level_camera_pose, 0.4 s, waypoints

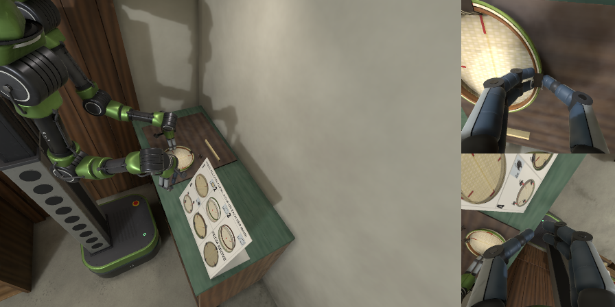R -172 798 533, 0 100 -1, -41 -1 -91, 13, tips 0 -15 145, 12 15 147, -12 15 147. L -260 988 922, 7 99 -12, -50 14 85, 9, tips 0 14 144, 12 -13 145, -12 -12 145. Base. Camera 1035, 7 74 67, 99 -10 0
R457699383500600499459499409013t500500500i500500500m500500500 L435747481507599488450514585009t500500500i500500500m500500500 B500500500

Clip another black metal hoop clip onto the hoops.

R457699383500600499459500409014t500499501i500500499 L435746481507599488450514585000t500478490i500522489m500522489
